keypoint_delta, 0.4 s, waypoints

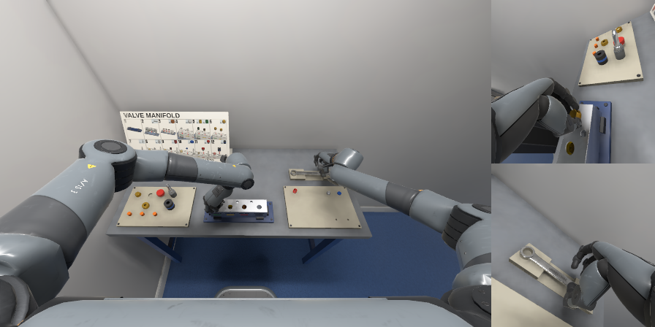R 350 691 512, 0 100 -1, 0 1 100, 16, tips 18 24 107, 26 69 109, 6 44 75, -13 40 66. L -119 682 327, 0 100 0, 79 0 62, 14, tips 16 -32 123, 25 -62 124, 6 -62 124, -14 -43 56. Base. Head 0 52. Camera 752, 0 78 62, 100 0 0

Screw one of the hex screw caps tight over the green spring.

R501499500498501505498501496t500500500i500500500m500500500r500500499 L500497500504499502496499496t500503499i500497500m500497500r500500500 B500500500 E500500
